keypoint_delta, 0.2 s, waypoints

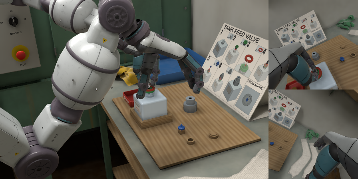R 57 408 856, 1 100 0, 98 -1 18, 119, tips 21 -13 152, 30 130 154, 6 130 155. L 14 565 1254, 5 99 -13, -94 0 -35, 5, tips 21 -39 153, 24 -72 155, 9 -55 79. Base. Camera 732, -3 43 90, 100 7 0

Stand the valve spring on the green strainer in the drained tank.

R500500500500501500500500500 L500499500496500498504500502t500501500i500500500m500500500 B500500500
